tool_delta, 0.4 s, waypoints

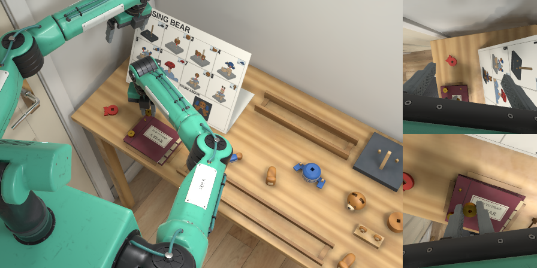R -233 1432 952, -7 100 -3, 99 6 -13, 22. L -288 1234 1118, -33 94 7, 77 23 60, 110. Base. Camera 1522, -4 86 52, 100 4 0

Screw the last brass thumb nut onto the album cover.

R511476521492504476479 L500500500 B500500500
